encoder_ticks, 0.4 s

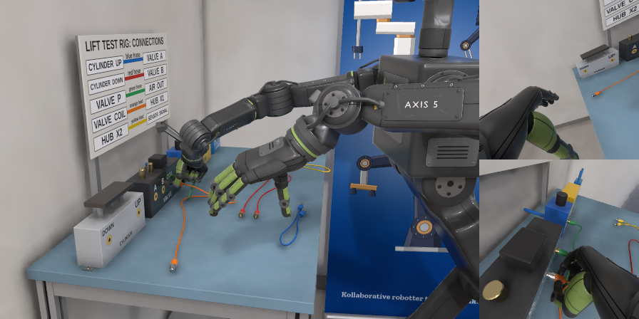R joints 79 13 -95 56 -128 96 -22, 636 -196 39, 40 -2 -92, -24 -97 -9, 2, tips 18 35 106, 19 57 108, 6 45 62, -10 43 55, -23 42 51. L joints 15 101 -15 125 78 -41 45, 434 341 204, 13 -21 -97, -99 0 -14, 96, tips 15 12 123, 21 -106 124, 4 -106 125, -13 -107 122, -28 -104 102. Torso joints 447. Base. Camera 449 1017 487, 1 -96 -29, -100 -1 0
2951,2198,963,2682,592,3144,1797,2,18,35,106,19,57,108,6,45,62,-10,43,55,-23,42,51,2219,3197,1877,3473,2936,1578,2566,96,15,12,123,21,-106,124,4,-106,125,-13,-107,122,-28,-104,102,447,0,0,2048

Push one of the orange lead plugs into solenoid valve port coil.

2951,2191,963,2664,591,3136,1788,0,19,49,99,21,44,100,6,45,62,-11,43,55,-22,42,51,2216,3193,1881,3472,2935,1575,2564,96,15,12,123,21,-106,124,4,-106,125,-13,-107,122,-28,-104,102,447,0,0,2048
